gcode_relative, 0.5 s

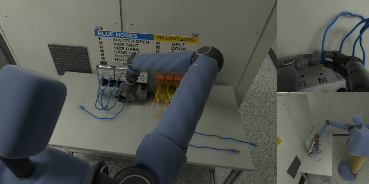R 829 -48 39, 3 24 -97, -3 97 23, 3, tips 0 -16 158, 15 8 161, -15 13 159. Base. Camera -105 -270 1073, 70 10 -71, 14 -99 0

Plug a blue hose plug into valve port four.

G91 G1 X13.7 Y0.6 Z4.2 A0.5 B-1.7 C0.5 S0.0
M100 (thumb) 0.0 -0.8 0.9
